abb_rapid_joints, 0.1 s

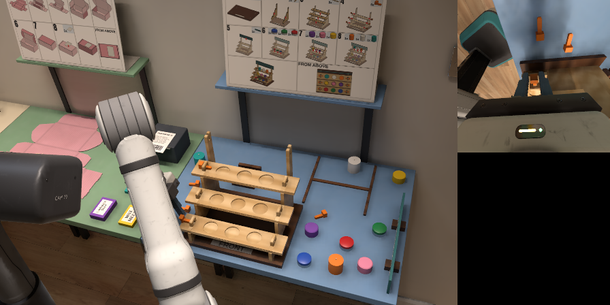R joints -17 33 113 -21 51 -33, 495 69 75, -15 -34 -93, 92 -40 0, 21. Torso joints 480. Base. Camera -417 -141 1090, 75 4 -66, -4 -99 -11
MoveAbsJ [-17.3,32.8,112.5,-21.4,51.2,-33.4], vmax, fine, tool0;
g_MoveTo 21.0;
Set_torso [480.0];
Set_base [0.0,0.0,0.0];

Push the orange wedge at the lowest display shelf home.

MoveAbsJ [-18.0,33.3,111.4,-20.9,52.0,-33.2], vmax, fine, tool0;
